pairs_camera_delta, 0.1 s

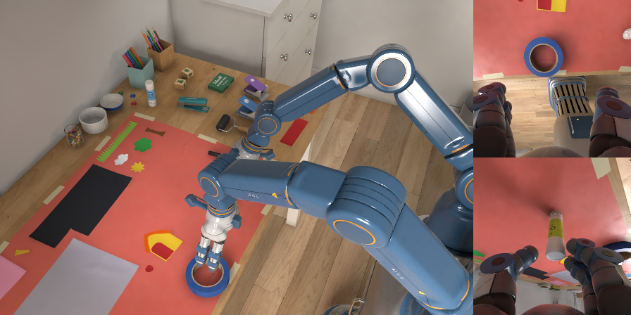R -9 54 1263, -40 70 59, 31 71 -63, 35, tips 0 -30 116, 15 28 117, -15 28 118. L -35 184 1050, -2 68 74, 43 -66 62, 115, tips 0 72 116, 15 -71 117, -15 -71 117. Camera 1821, 1 -68 -73

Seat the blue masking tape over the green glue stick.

R: position x=+1 y=-22 z=-23 grip=+29 thumb thumb_x=+0 thumb_y=-17 thumb_z=+0 index index_x=+0 index_y=+17 index_z=+0 middle middle_x=+0 middle_y=+17 middle_z=-1 | L: position x=-3 y=+7 z=+6 rotation rx=+1.8 ry=-3.5 rz=+4.0
